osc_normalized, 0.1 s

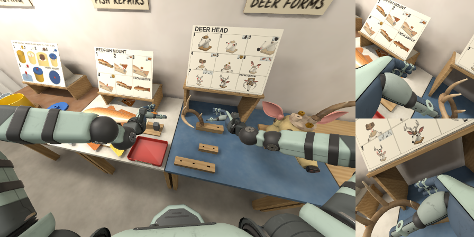R 538 -199 233, 50 81 -31, 81 -56 -15, 81, tips 12 -10 103, 18 89 104, 3 89 105, -10 90 102. L 502 60 305, 50 -78 -38, -81 -57 9, 81, tips 13 9 104, 18 -85 106, 3 -87 105, -10 -88 102. Base. Head -3 48. Camera 132 -5 670, 66 -4 -75, -5 -100 0

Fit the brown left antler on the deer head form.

[0.022, -0.008, -0.060, -0.027, -0.010, -0.091, -1.00, 0.000, 0.000, 0.000, 0.000, 0.000, 0.000, 0.000, 0.000, 0.000, 0.000, 0.000, 0.000, 0.000, 0.000, 0.000, 0.000, 0.000, 0.000, -1.00, 0.000, 0.000, 0.000, 0.000, 0.000, 0.000, 0.000, 0.000, 0.000, 0.000, 0.000, 0.000, 0.000, 0.000, 0.000, 0.000, 0.000]
